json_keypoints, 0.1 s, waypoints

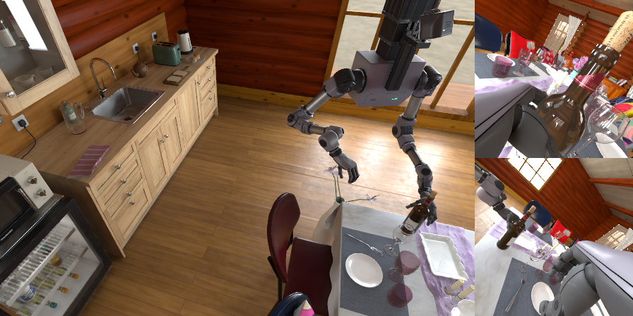R 378 -243 353, 26 9 -96, 66 71 24, 39, tips 15 20 124, 23 74 126, 5 74 125, -13 74 122, -34 75 109. L 498 156 160, 43 -80 -42, -88 -47 0, 96, tips 15 13 123, 26 -105 124, 5 -106 125, -16 -106 122, -39 -101 104. Base. Camera 1301 -887 1368, -74 7 -67, 9 100 0
{"right": {"points": [347.6, -253.2, 468.5, 358.8, -263.9, 345.9, 398.0, -221.9, 360.1], "thumb": [15.1, 19.7, 124.5], "index": [22.9, 73.6, 125.7], "middle": [5.0, 74.2, 125.1], "ring": [-13.2, 74.4, 121.9], "little": [-33.9, 74.6, 109.3]}, "left": {"points": [446.5, 252.2, 210.9, 446.7, 128.9, 160.1, 549.0, 183.5, 160.5], "thumb": [14.7, 12.5, 122.9], "index": [25.9, -105.5, 124.2], "middle": [5.0, -105.9, 125.0], "ring": [-16.1, -106.3, 122.0], "little": [-39.4, -100.7, 103.9]}, "base": [0.0, 0.0, 0.000]}

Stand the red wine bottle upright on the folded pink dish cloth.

{"right": {"points": [347.8, -253.6, 468.8, 358.9, -264.4, 346.1, 398.4, -222.1, 360.5], "thumb": [15.1, 19.4, 124.5], "index": [22.9, 73.3, 125.5], "middle": [5.0, 73.7, 125.5], "ring": [-13.7, 74.8, 121.9], "little": [-33.7, 74.5, 109.3]}, "left": {"points": [448.4, 248.6, 211.4, 448.6, 125.5, 160.3, 550.9, 180.1, 160.7], "thumb": [14.8, 12.6, 123.0], "index": [26.1, -105.4, 123.8], "middle": [5.0, -106.0, 125.0], "ring": [-16.3, -106.3, 122.1], "little": [-39.7, -101.9, 103.6]}, "base": [0.2, 0.0, -0.001]}
